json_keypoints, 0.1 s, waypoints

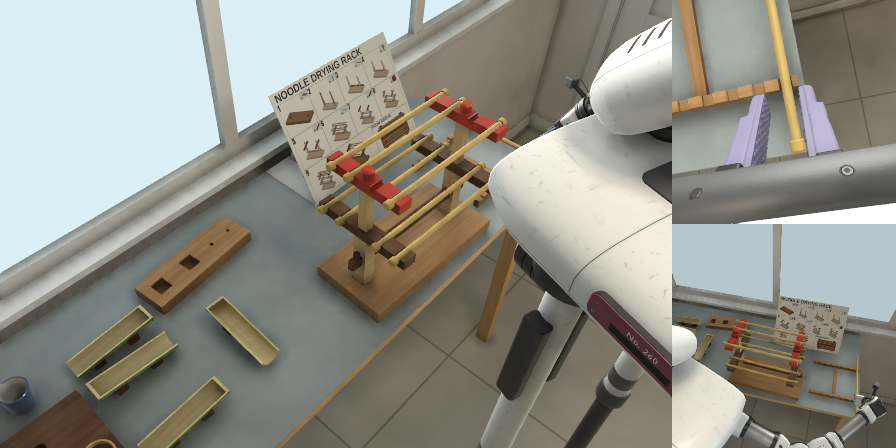R 715 -482 106, 54 19 -82, 33 -94 0, 26. Base. Camera -159 610 1100, 61 -32 -72, -47 -88 0
{"arm": {"points": [650.0, -504.6, 204.9, 707.0, -460.3, 106.4, 722.1, -503.4, 106.3]}, "base": [0.0, 0.0, 0.000]}

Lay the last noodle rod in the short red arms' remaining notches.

{"arm": {"points": [673.0, -495.3, 181.1, 730.5, -450.8, 83.0, 745.5, -493.7, 82.9]}, "base": [-0.1, 0.2, 0.000]}
